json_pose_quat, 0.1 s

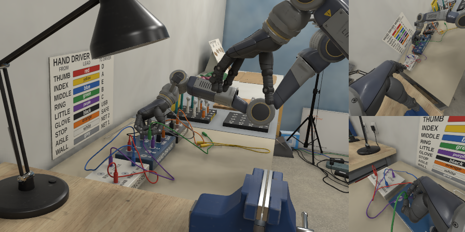R 641 -235 92, -2 60 -80, 100 1 -1, 1, tips 18 35 106, 18 56 108, 7 45 63, -10 43 56, -22 42 51. L 481 168 338, 5 2 -100, -59 81 -2, 96, tips 15 12 123, 21 -106 124, 4 -106 125, -13 -107 122, -28 -104 102. Base. Camera 745 901 500, -15 -95 -28, -99 14 6
{"right": {"position": [0.641, -0.235, 0.092], "rotation": [0.230, -0.669, -0.672, -0.220], "gripper": 0.001, "thumb": [0.018, 0.035, 0.106], "index": [0.018, 0.056, 0.108], "middle": [0.007, 0.045, 0.063], "ring": [-0.010, 0.043, 0.056], "little": [-0.022, 0.042, 0.051]}, "left": {"position": [0.481, 0.168, 0.338], "rotation": [0.027, -0.310, 0.950, 0.000], "gripper": 0.096, "thumb": [0.015, 0.012, 0.123], "index": [0.021, -0.106, 0.124], "middle": [0.004, -0.106, 0.125], "ring": [-0.013, -0.107, 0.122], "little": [-0.028, -0.104, 0.102]}, "base": [0.000, 0.000, 0.000]}

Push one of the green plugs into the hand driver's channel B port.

{"right": {"position": [0.641, -0.237, 0.071], "rotation": [0.223, -0.672, -0.670, -0.223], "gripper": 0.000, "thumb": [0.019, 0.046, 0.100], "index": [0.020, 0.047, 0.103], "little": [-0.021, 0.041, 0.051]}, "left": {"position": [0.480, 0.168, 0.338], "rotation": [0.027, -0.310, 0.950, -0.001]}}
